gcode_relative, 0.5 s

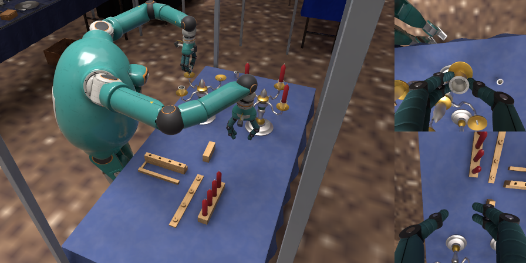R 498 -411 1011, 0 0 -100, -87 49 0, 43, tips 0 -31 145, 12 30 147, -12 30 146. L 423 154 1000, -2 -2 -100, 72 69 -2, 19, tips 0 19 144, 12 -18 146, -12 -17 146. Base. Camera 98 -1309 1883, 18 73 -66, 97 -25 -2

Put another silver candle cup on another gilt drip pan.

T1 G91 G1 X0.0 Y0.0 Z0.0 A0.0 B0.0 C0.0 S44.1
T2 G91 G1 X-0.2 Y1.3 Z-4.2 A0.0 B0.0 C0.0 S4.5
T2 M100 (thumb) 0.0 0.5 1.7
T2 M100 (index) 0.0 1.2 -0.2
